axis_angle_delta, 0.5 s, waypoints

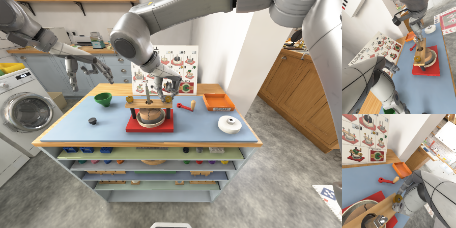R 538 23 144, -1 0 -100, 50 -87 -1, 11, tips 16 32 135, 17 70 135, 7 49 68, -11 47 60. L 550 308 192, 1 0 -100, -64 76 -1, 104, tips 9 10 133, 25 -112 135, 7 -113 135, -11 -43 71. Camera 140 4 384, 77 1 -63, 2 -100 0

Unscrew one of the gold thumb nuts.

right position: -0.1 0.0 0.0; rotation: -0.06 0.07 1.00 2.0; gripper: 0.0; thumb: 0.1 2.1 -0.7; index: 0.3 -1.9 -0.6; middle: 0.0 0.0 0.0; ring: 0.0 0.0 0.0
left position: 0.0 0.0 0.0; gripper: 10.4; thumb: 0.0 0.0 0.0; middle: 0.0 0.0 0.0; ring: -0.1 0.0 0.0
